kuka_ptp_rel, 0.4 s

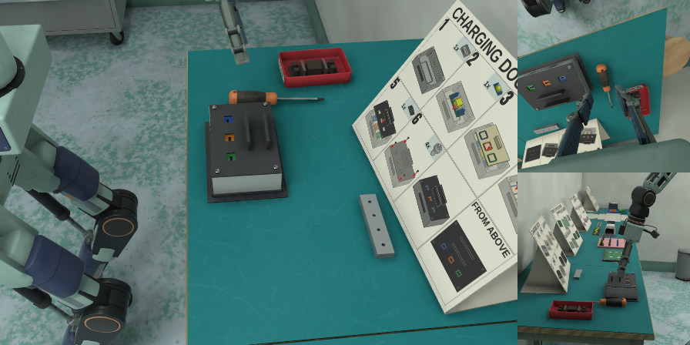R joints 0 18 20 121 -21 31 -144, 470 119 151, 22 0 -97, 1 100 0, 51. Torso joints 356. Base. Camera 435 -707 687, 6 67 -74, 100 -8 0

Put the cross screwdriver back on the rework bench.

PTP_REL {A1 0.91, A2 -1.67, A3 0.94, A4 -0.41, A5 1.55, A6 1.89, A7 -1.46}
